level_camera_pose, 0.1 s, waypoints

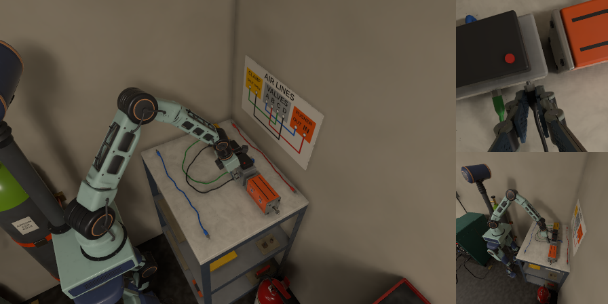R 56 1020 829, 25 95 16, 52 0 -85, 13. Base. Camera 1947, 2 72 69, 100 -2 0
R514755457525595516552500415013 B500500500

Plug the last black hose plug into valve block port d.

R517755459525596515552500415000
